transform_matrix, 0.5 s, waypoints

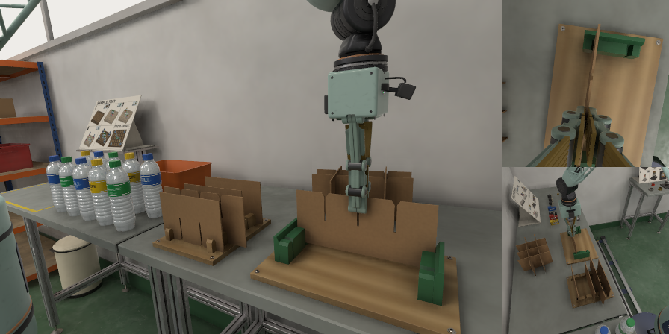R 498 -711 133, 0 0 -100, -100 -1 0, 2. Camera -53 -844 325, 80 56 -20, 56 -83 -7
matrix: 0.009 -1.000 -0.001 0.498 -1.000 -0.009 0.003 -0.711 -0.003 0.001 -1.000 0.133; gripper: 0.002

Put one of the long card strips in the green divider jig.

matrix: 0.010 -1.000 -0.002 0.498 -1.000 -0.010 -0.002 -0.710 0.002 0.002 -1.000 0.125; gripper: 0.016
